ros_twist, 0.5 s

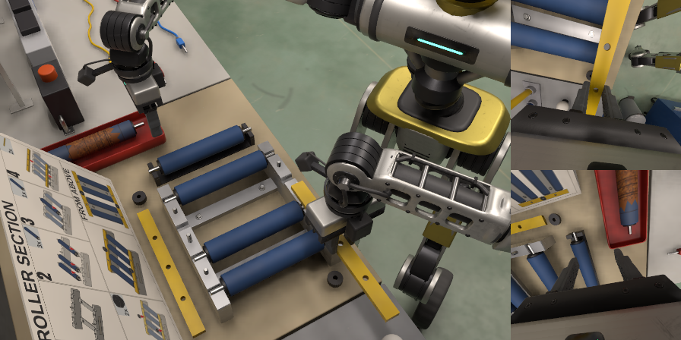R 368 -451 124, 1 -1 -100, -49 -87 0, 65. L 412 -4 118, 0 0 -100, -87 49 0, 24. Camera 803 134 842, -48 -37 -79, -55 83 -5

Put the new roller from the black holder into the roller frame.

right_twist: {linear: {x: -0.015, y: 0.097, z: 0.000}, angular: {x: 0.00, y: 0.00, z: 0.00}}
right_gripper: {position: 0.065}
left_twist: {linear: {x: 0.000, y: 0.000, z: 0.000}, angular: {x: 0.00, y: 0.00, z: 0.00}}
left_gripper: {position: 0.014}
